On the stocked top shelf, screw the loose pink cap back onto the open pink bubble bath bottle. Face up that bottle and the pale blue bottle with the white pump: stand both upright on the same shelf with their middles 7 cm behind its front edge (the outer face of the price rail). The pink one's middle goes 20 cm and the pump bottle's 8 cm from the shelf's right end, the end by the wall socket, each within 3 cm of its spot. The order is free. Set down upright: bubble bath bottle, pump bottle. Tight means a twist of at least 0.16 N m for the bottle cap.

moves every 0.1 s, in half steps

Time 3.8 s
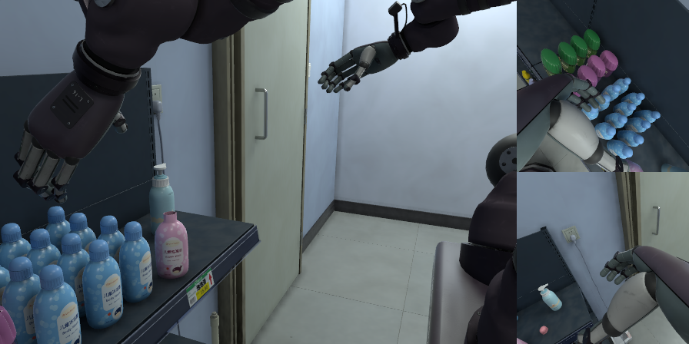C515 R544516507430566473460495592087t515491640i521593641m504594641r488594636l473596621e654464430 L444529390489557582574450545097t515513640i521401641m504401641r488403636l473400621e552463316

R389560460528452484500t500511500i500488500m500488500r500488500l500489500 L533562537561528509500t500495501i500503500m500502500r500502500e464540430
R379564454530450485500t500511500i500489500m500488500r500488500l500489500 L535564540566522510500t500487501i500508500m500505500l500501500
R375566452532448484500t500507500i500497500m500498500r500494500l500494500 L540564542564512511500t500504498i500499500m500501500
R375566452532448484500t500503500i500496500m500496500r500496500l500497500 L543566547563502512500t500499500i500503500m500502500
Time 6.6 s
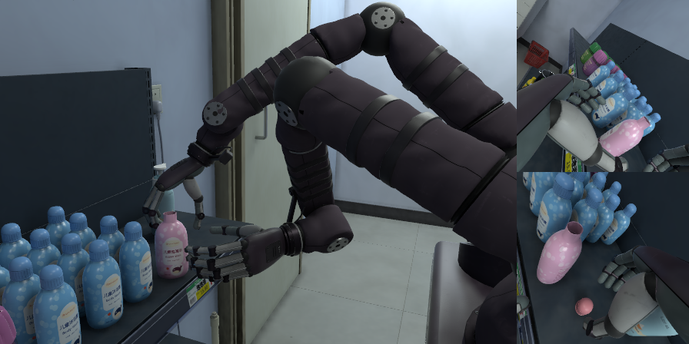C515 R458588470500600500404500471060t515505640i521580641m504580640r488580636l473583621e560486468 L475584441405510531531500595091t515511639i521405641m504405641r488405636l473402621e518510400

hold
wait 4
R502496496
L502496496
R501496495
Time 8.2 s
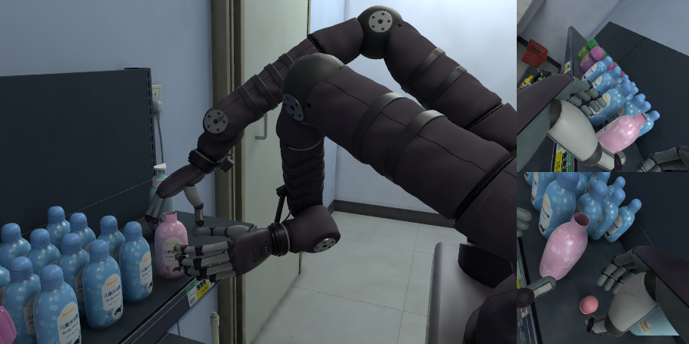C515 R458593470500600500404500471048t515510640i521573641m504573640r488574636l473577621e559487469 L468585443405510531531500595076t515503639i521412641m504412641r488412636l473410621e521509402

R503544498t500497500m500499500 L440506521t500490501i500505500m500503500
R502534496t500502500i500497500m500498500 L452506516t500497501i500502500m500501500
R502522496t500501500i500499500m500500501 L467502510t500492501i500506500m500504500
R501510497t500504500i500498500m500499500 L484500505t500505499i500499500m500501500
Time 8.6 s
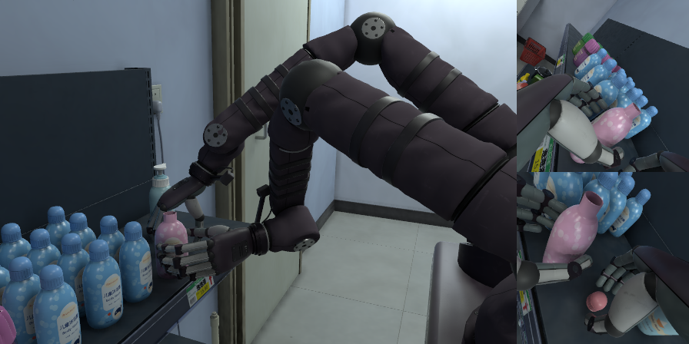C515 R458599470500600500404500471046t515511640i521571641m504572641r488574636l473577621e557490469 L459586446405510531531500595066t515496641i521417641m504414641r488413636l473411621e520511403

Rt500500499i500502500m500501500 Li500499500
hold
Rt500499500 Lt500502500
hold
Rt500503500i500495500m500495500r500495500l500495500 Lt500496500i500505500m500505500r500505500l500505500
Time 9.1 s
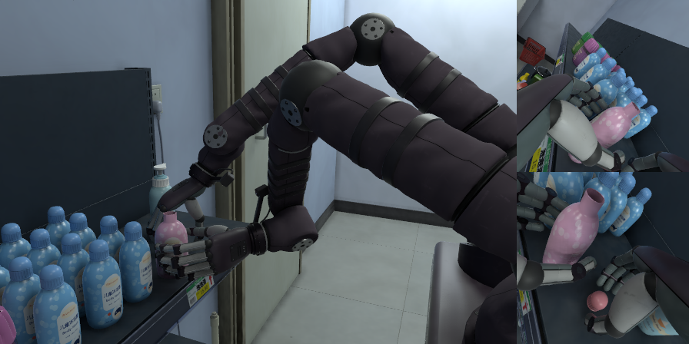C515 R458600470500600500404500471047t515511640i521573641m504573641r488573636l473576621e556491470 L459586446405511531531500595072t515502640i521415641m504414641r488413636l473411621e520511403

Rt500504500 Lt500495500
Rt500505500i500495500m500495500r500495500l500495500 Li500505500m500505500r500505500l500505500
Rt500504500i500495500m500495500r500495500l500495500 Lt500496500i500505500m500505500r500505500l500505500
Rt500504500i500495500m500495500r500495500l500495500 L501498497i500505500m500505500r500505500l500505500
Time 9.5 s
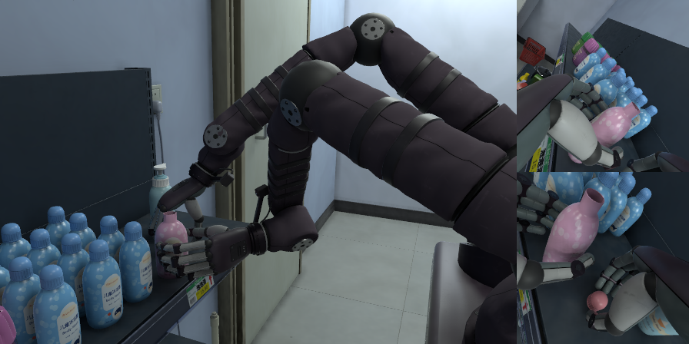C515 R458600470500600500404500471035t515516640i521566641m504566641r488566636l473569621e556491470 L459586446405511531531500595059t515496640i521422641m504421641r488421636l473419621e520511403

Rt500504500i500495500m500495500r500495500l500495500 Li500505500m500505500r500505500l500505500
Rt500504500i500495500m500495500r500495500l500495500 Lt500497500i500505500m500505500r500505500l500505500
Rt500504500i500495500m500495500r500495500l500495500 Lt500497500i500505500m500505500r500505500l500505500
Rt500504500i500495500m500495500r500495500l500495500 Lt500496500i500505500m500505500r500505500l500505500
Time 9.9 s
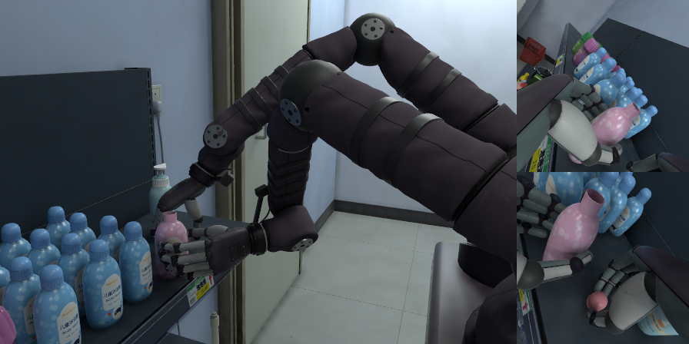C515 R458600470500600500404500471025t515520640i521560641m504560641r488560636l473563621e556491470 L459586446405510531531500595050t515492640i521428641m504428641r488427636l473425621e520511403

Rt499500500i500495500m500499500r500495500l500495500 Lt500496500i500501500m500505500r500505500l500505500
Rt500503499i500499499m500499499r500495500l500494500 Lt500501500i500501500m500501500r500506500l500506500
Rt500511498i500496498m500497498 Lt500493500i500504499m500501499
Rt502518496i499494497m500495498 Lt500486499i500508498m500503499r500502499
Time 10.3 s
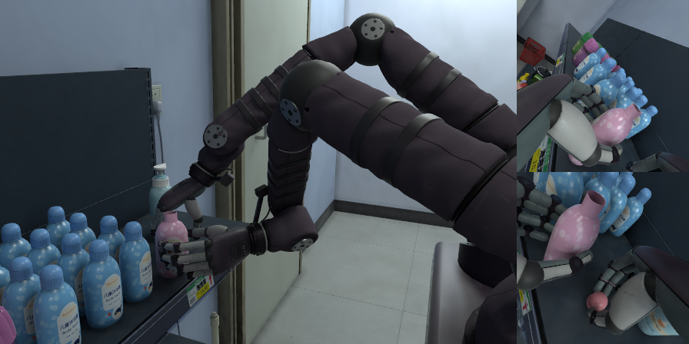C515 R458600470500600500404500471023t515521639i521558640m504559641r488554636l473557621e556491470 L459586446405511531531500595048t516493640i521429641m504429641r488431636l473431621e520511403

Rt501513497i499494498m500496498 Lt501480497i500510497m500505498r500503499
Rt501512498i499493498m500495499r500499500l500499500 Lr500504499
Rm500494498 Lt500481497i499511497m500507498r500504499l500502500
R502496499 Li499512497
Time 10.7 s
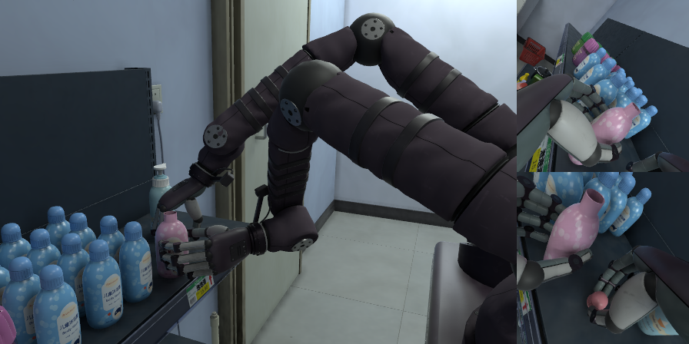C515 R458600470500600500404500471022t516522639i521558641m504559641r488553636l473555621e556491470 L459586446405511531531501595045t516490640i521430640m504430640r487431636l473433621e520511403

R502486499500496500500
R502470499500492500500
R501442497500486500500
R502420496500480500500
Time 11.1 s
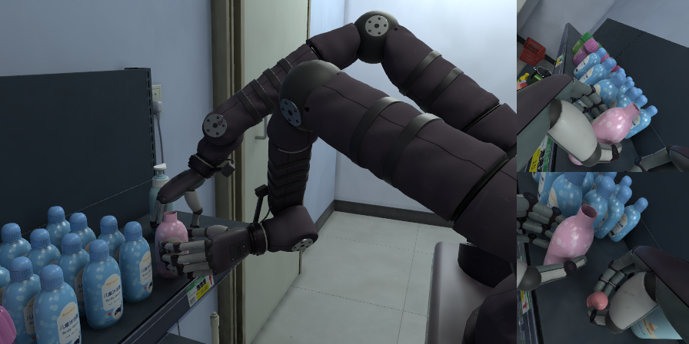C515 R458593470500600500406500465022t516522640i521558641m504559641r488553636l473555621e558489471 L459586446405510531531501595045t516490640i521430640m504430640r487431636l473433621e520511403

R501402495500472500500
R502398492500464500500
R500398479500452500500t500514497i500492497
R502402467500438500500t500516496i500491496m501494497
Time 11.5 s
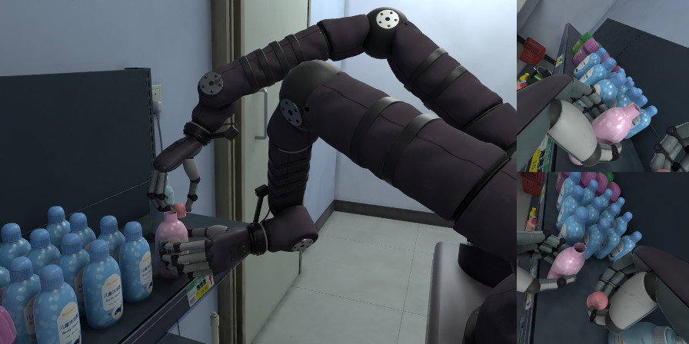C515 R458575468500600500418500443021t515522639i521558640m504559641r488553636l473555621e564487475 L459586446405510531531501595045t516490640i521430640m504430640r487431636l473433621e520511403

R500410456500426500500t501518495i499490496m501493497
R501422449499418498500t501518496
R500446440499414498500t501517496
R501468435499414498500
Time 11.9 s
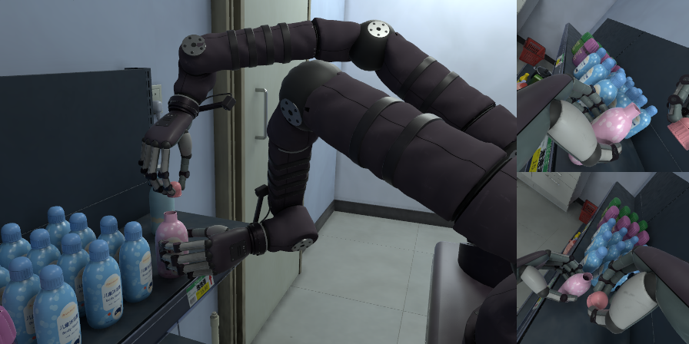C515 R458562459499600500457500410021t515523639i521558640m504559641r488553636l473555621e559493476 L459586446405511531531501595045t516490640i521430640m504430640r487431636l473433621e520511403

R500486433499416498500
R500496436499422498500
R500502447499438498500
R501502462499456498500
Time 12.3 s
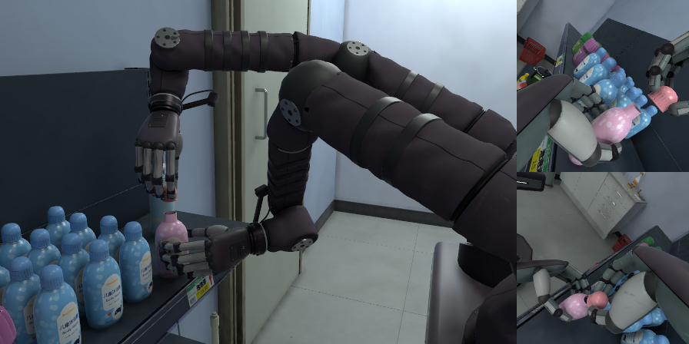C515 R458561449500600500501500400021t515523639i521558640m504559641r488553636l473555621e547503470 L459586446405511531531501595045t516490640i521430640m504430640r487431636l473433621e520511403

R502502480
R503500489
R502500496500498500500
hold
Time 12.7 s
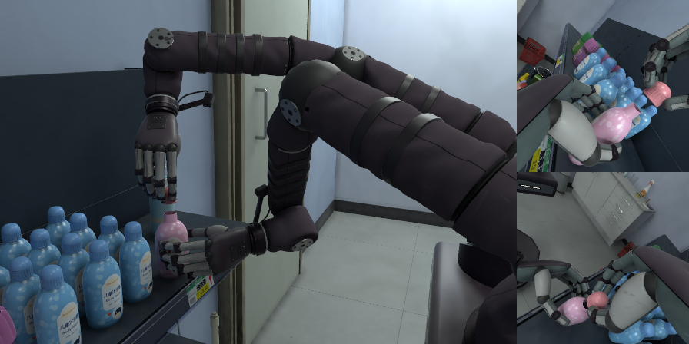C515 R459562447500600499508499400021t515523639i521558640m504559641r488553636l473555621e544506467 L459586446405510531531501595045t516490640i521430640m504430640r487431636l473433621e520511403

hold
R502504496
R504510495
R505520497
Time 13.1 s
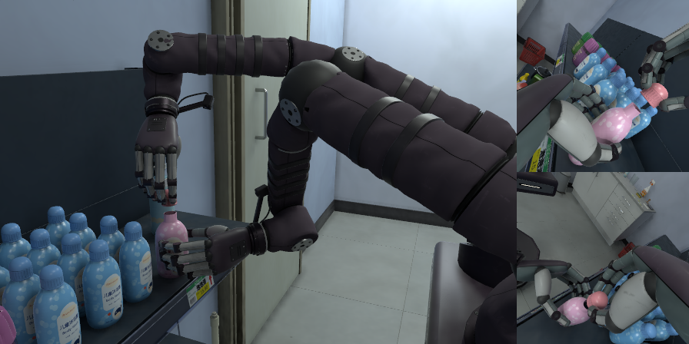C515 R459562447500600499508499400021t515523639i521558640m504559641r488553636l473555621e544506467 L459586446405510531531500595045t516490640i521430640m504430640r487431636l473433621e520511403

R505524497
R505526497
R502522496
R502520496 Lt499481498m500506499r501504499
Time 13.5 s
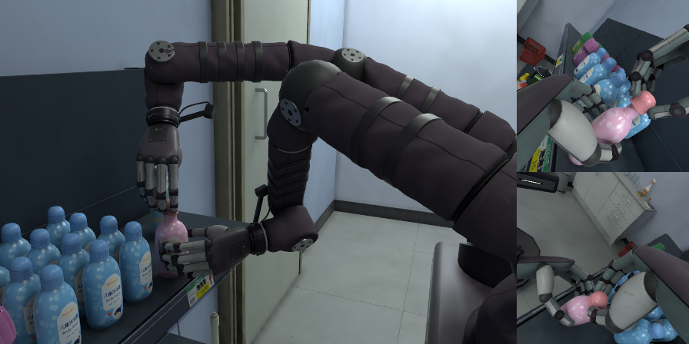C515 R459568446500600499507499400021t515523639i521558640m504559641r488553636l473555621e545507469 L459586446405510531531501595045t516490640i521430640m504430640r487431636l473433621e520511403

R502520496
R503516498
R501510497500504500500
R501504497500522500500
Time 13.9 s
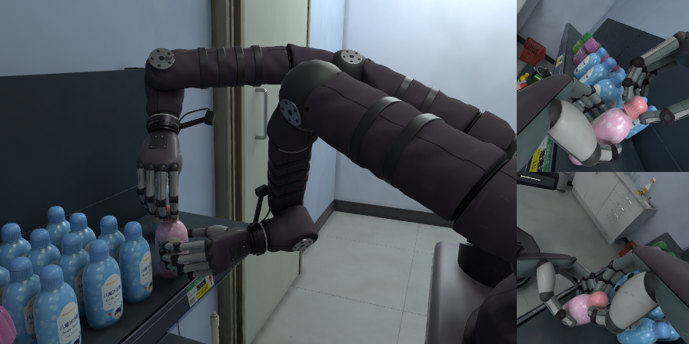C515 R459570446500600499506499400021t515523639i521558640m504559641r488553636l473555621e545507469 L459586446405510531531500595045t515491640i521431640m504430641r488431636l473433621e520511403

R502500496501544502500
R502500496501572502500
R502500496500592500500
R501502495500602500500
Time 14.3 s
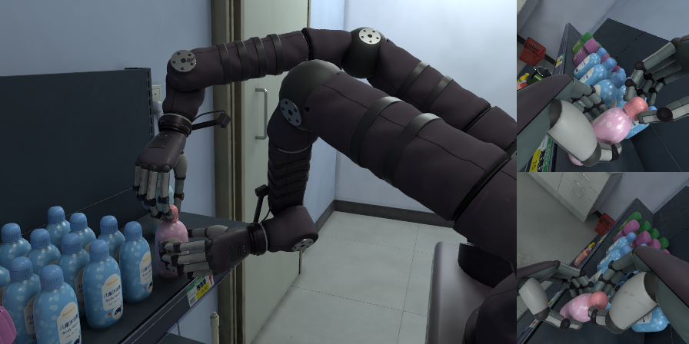C515 R459571446500600500461500408021t515522639i521558640m504559641r488553636l473555621e554497473 L459586446405510531531500595045t515490640i521431640m504430641r488431636l473433621e520511403

R500502493500606500500
R500502493500608500500
R500502493500608500500
R500502496501602502500
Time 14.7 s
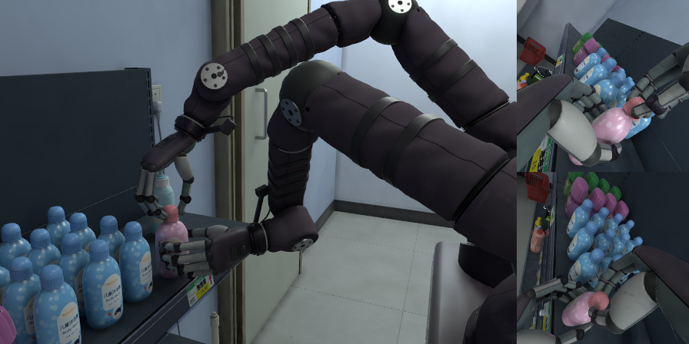C515 R459571446501600500412501453021t514522639i521557640m504559640r488553636l473555621e563481464 L459586446405510531531500595045t515490640i521431640m504430641r488431636l473433621e520511403

R500502496501594502500t504518496i500492498e510444369
R500502496501584502500
R500502496501572502500
R501502495503554501500
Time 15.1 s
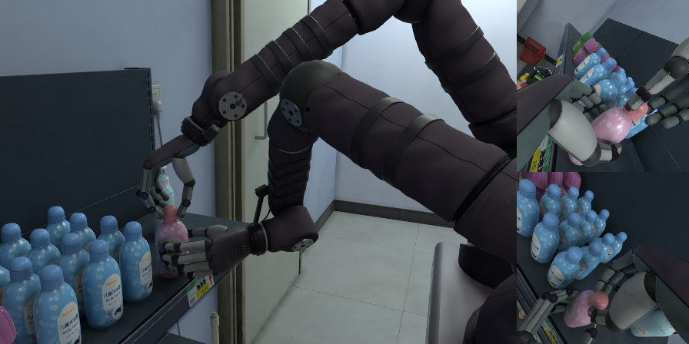C515 R458571446500600499400500502021t515523639i522558641m504560640r488553636l473555621e565472441 L459586446405510531531500595045t515490640i521431640m504430641r488431636l473433621e520512403

R501500495
hold
R502502496502502499500t503517496i499490496m500492497
hold
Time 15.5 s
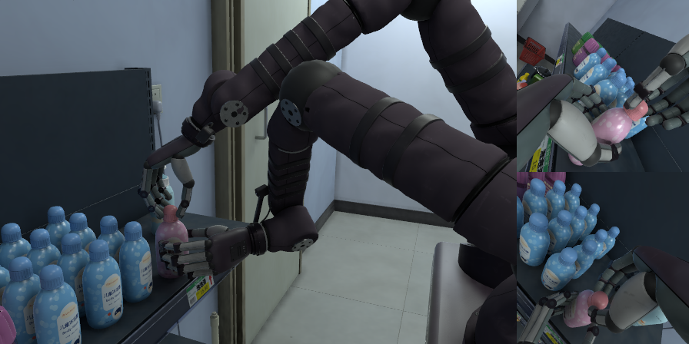C515 R458571446499600500401499511021t515523639i522558641m504560641r488553636l473555621e565472432 L459586446405510531531500595045t515490640i521431640m504430641r488431636l473433621e520511403

Lt499481497i500510498m500506498
Rt501509499i499495499m500496499
Rt500501500i500500501m501500500
Rt500498500i500502500m500502500r500502500l500502500
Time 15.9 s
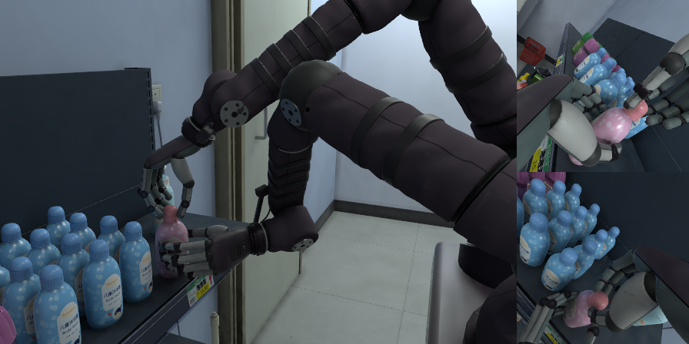C515 R458571446499600500401499511023t515522640i522559641m504561641r488553636l473555621e565472432 L459586446405510531531500595045t516490640i521430641m504430641r488431636l473433621e520511403

Rt500496500i500504500m500504500r500505500l500505500
Rt501491500i500511499m500509500r501509499l500515500
Rt500494500m500509500r500510500
Ri500506500m500506500r500511500
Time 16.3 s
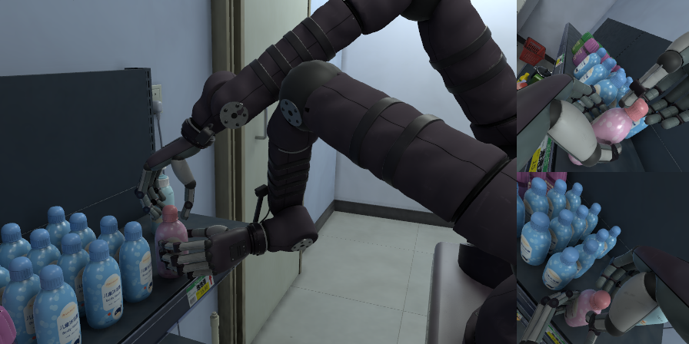C515 R458571445500600500401500511040t515514640i522569640m504570641r488564636l473569621e565472432 L459586446405510531531500595045t515490640i521430641m504430641r488431636l473433621e520512403

Rm500501500l500504500
R502498499500486500500m500499500
R503500498500458500500
R504498502500434500500m500499500r500501500e504516631
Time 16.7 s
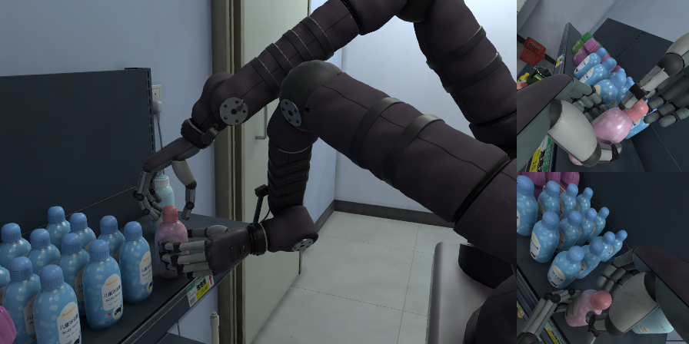C515 R459572445501600500400501495040t515514640i522569641m504570641r488569636l473572621e565472438 L459586446406510531531500595045t515490640i521430641m504430641r488431636l473433621e520512403

R505494504500420500500t500501500e500530636
R504492502498414501500
R503492498498404501500e483564623
R503494501498390501500e467584611
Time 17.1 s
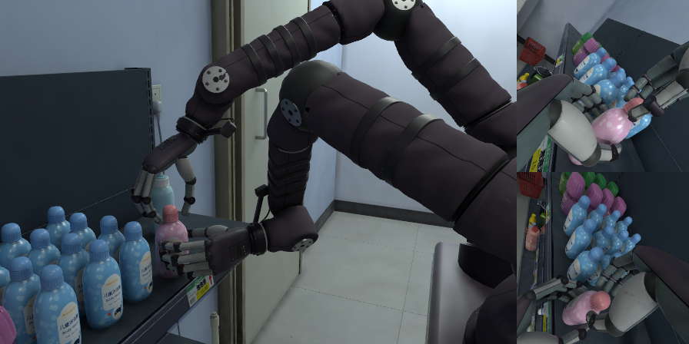C515 R459571446501600501413501450039t515515640i522569641m504569641r488570636l473572621e564479461 L459586446405511531531500595045t515490640i521430641m504430641r488431636l473433621e520511403

R503494501496378500500
R502494503496372500500
R503496505496382500500
R502498503497400499500
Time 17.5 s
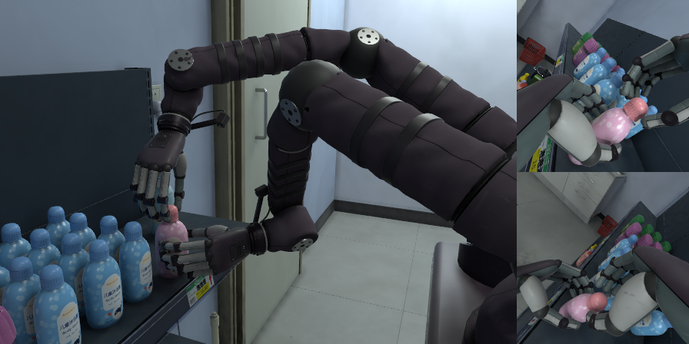C515 R459570446499600500480500402039t515515640i522569641m504569641r488570636l473572621e553497472 L459586446405511531531501595045t515490640i521430641m504430641r488431636l473433621e520511403

R503500501499430498500
R503500498
hold
R503500498499498498500
